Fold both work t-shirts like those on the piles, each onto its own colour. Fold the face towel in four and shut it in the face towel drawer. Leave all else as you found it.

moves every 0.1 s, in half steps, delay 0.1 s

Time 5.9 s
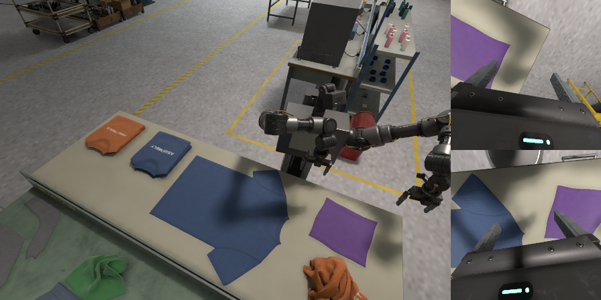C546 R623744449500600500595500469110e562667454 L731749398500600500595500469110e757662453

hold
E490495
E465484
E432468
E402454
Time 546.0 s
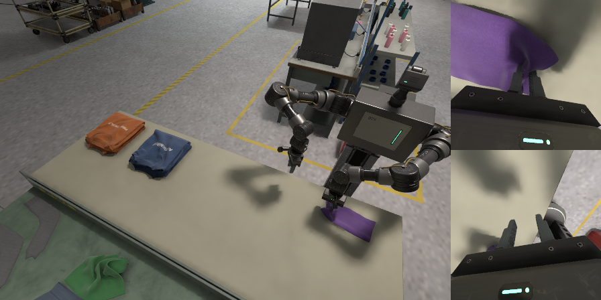C546 R601762467500600500499500600040e572668515 L656796423509599493418511556014e695695402

L506508494499500498493
L507508496498500497493
L507508496
hold
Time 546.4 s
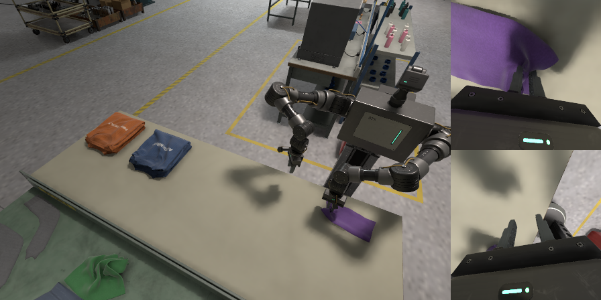C546 R601762467500600500499500600040e572668515 L656796422510599493418512556014e694695402

hold
L505490497502498503500
L505472497506498508500
L508460494509500513500
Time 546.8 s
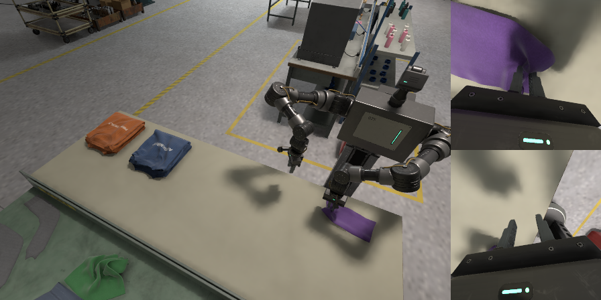C546 R601762467500600500498500600040e572668515 L657793422506600495418508556013e697693399

L512456492512500514500
L518458491512500514500
L519466490510500515500
L513478491507500510500
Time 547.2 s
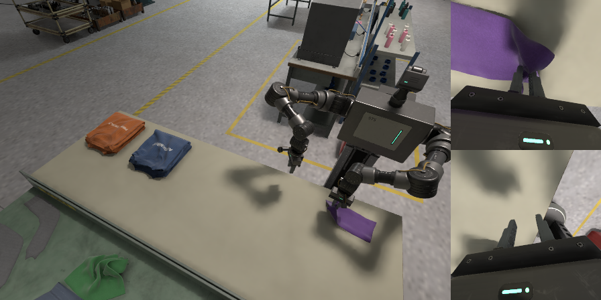C546 R601762467500600500498500600040e572668515 L660785420496600502418496557013e706688389

hold
hold
hold
L501500502
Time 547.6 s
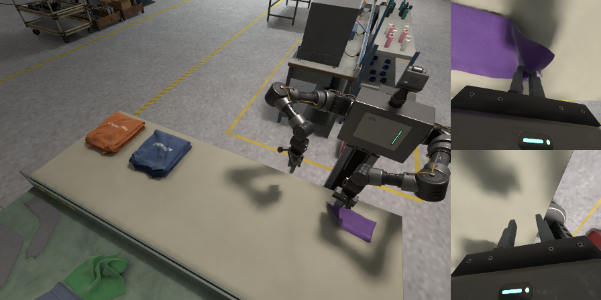C546 R601762467500600500499500600040e572668515 L660784420495600503418495557013e708688387

hold
hold
hold
hold
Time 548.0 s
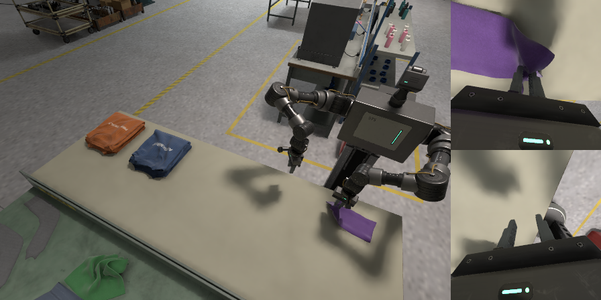C546 R601762467500600500499500600040e572668515 L661784420495600503418495557013e708687387

L507494496501498502500
L513486491503498505500
L525476483506500508500
L533474478507500510500
